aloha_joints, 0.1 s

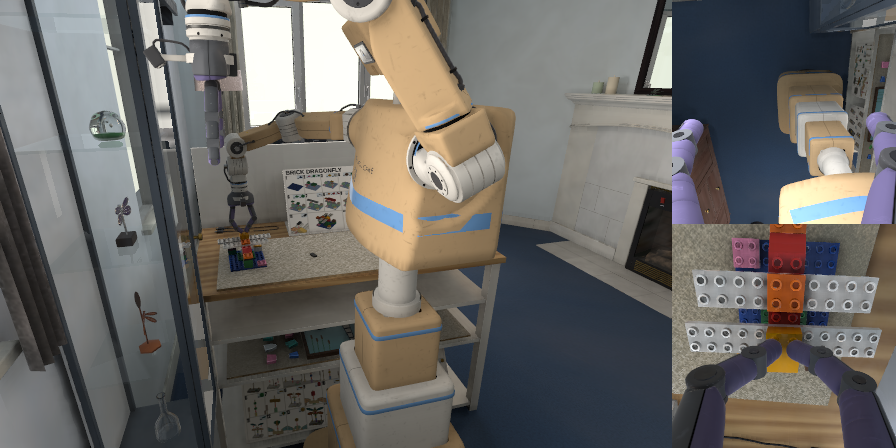R joints 87 60 -106 66 -72 6 93, 383 -541 132, 0 0 -100, 100 7 0, 3, tips 0 -10 146, 0 10 147. L joints 154 -5 -145 64 -84 78 -141, 398 183 545, 4 0 -100, 0 -100 0, 126, tips 0 75 146, 0 -74 147. Torso joints 582. Base. Camera 358 802 641, -22 -91 -35, -97 24 -1
[2.688, -0.091, -2.526, 1.122, -1.472, 1.353, -2.454, 1.00, 0.000, 0.075, 0.146, 0.000, -0.074, 0.147, 1.524, 1.055, -1.857, 1.158, -1.254, 0.106, 1.622, 0.02, 0.000, -0.010, 0.146, 0.000, 0.010, 0.147, 0.582, 0.000, 0.000, 0.000]

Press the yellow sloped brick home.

[2.688, -0.096, -2.532, 1.118, -1.469, 1.359, -2.453, 1.00, 0.000, 0.075, 0.146, 0.000, -0.074, 0.147, 1.504, 1.048, -1.859, 1.141, -1.234, 0.110, 1.616, 0.03, 0.000, -0.010, 0.146, 0.000, 0.010, 0.147, 0.582, 0.000, 0.000, 0.000]
